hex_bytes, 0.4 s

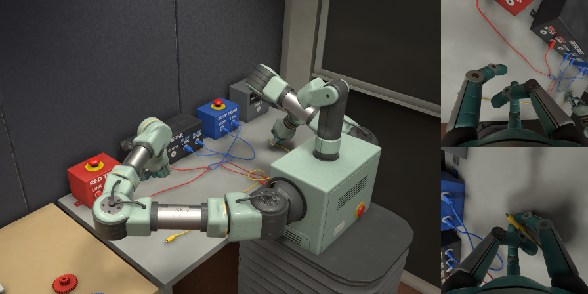R 222 1009 1680, -36 81 47, 48 59 -65, 19, tips 0 28 101, 11 2 147, -13 2 147. L -211 862 1238, -15 87 48, -24 -50 83, 34, tips 0 -29 102, 20 -12 147, -20 -11 146. Base. Camera 1027, 0 53 85, 100 -1 0

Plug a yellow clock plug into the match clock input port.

800800800800800800F8380080080080080080080380680C800800800800800800C29800800800800800800800800800800800800
